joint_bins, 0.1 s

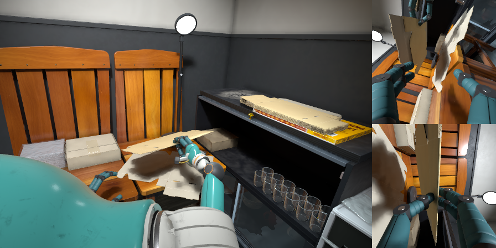R joints 64 15 13 99 64 -47 -46, 724 -101 226, 75 67 1, -1 1 100, 0, tips 0 -6 144, 12 8 146, -12 8 145. L joints 88 65 -99 125 -58 -74 136, 545 97 109, 91 -42 -1, -14 -28 -95, 79, tips 0 49 146, 12 -47 147, -12 -47 147. Torso joints 138. Base. Camera -41 -242 626, 92 13 -37, 17 -98 5

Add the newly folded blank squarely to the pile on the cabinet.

130 123 130 140 108 127 145 0 128 128 128 128 128 128 128 128 128 128 128 128 127 128 128 128 160 128 128 128 128 128 128 128 128 128 129 128 128 128
